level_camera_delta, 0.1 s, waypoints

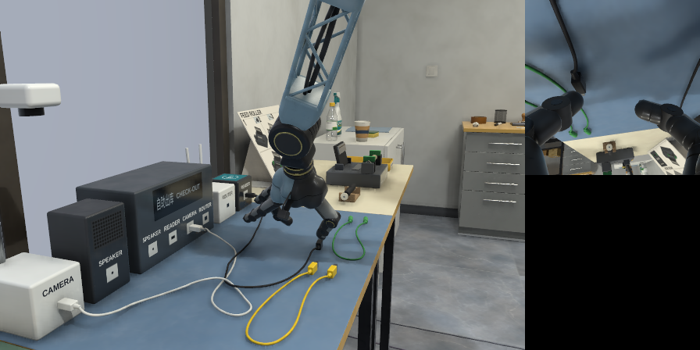R 86 332 985, 10 85 52, -89 -16 43, 58, tips 0 -46 173, 30 124 158, 0 35 163, -30 125 157. Camera 382, 0 21 98, 100 1 0

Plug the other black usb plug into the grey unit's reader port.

R514514490501496498480t500515485i500501499m500493497r500501500
